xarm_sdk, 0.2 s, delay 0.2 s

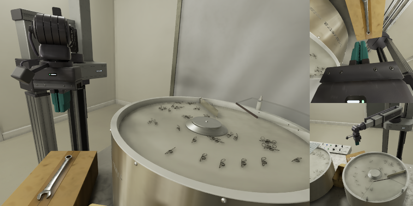R 537 -348 319, 0 0 -100, -81 -58 0, 2. Camera 947 -577 463, -47 83 -29, 86 50 5
arm.set_servo_cartesian([537.0, -348.0, 318.6, -179.9, -0.1, -54.4])
arm.set_gripper_position(14)

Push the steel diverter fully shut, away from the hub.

arm.set_servo_cartesian([571.6, -295.5, 318.6, -179.9, 0.0, -54.4])
arm.set_gripper_position(2)
